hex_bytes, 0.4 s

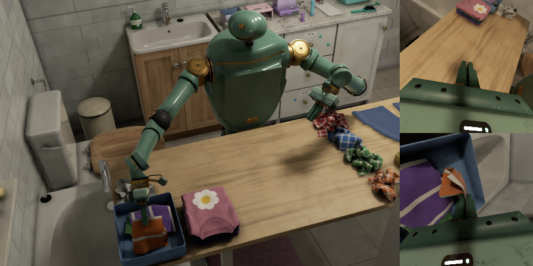R -274 1133 957, 9 78 -62, 11 -63 -77, 3. L 379 1016 1358, -61 65 -46, -60 0 80, 3. Base. Camera 1243, -4 62 79, 100 7 0

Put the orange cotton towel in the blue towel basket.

7D16FF7E38BB8047FBF65800800800800800800F0F800800800
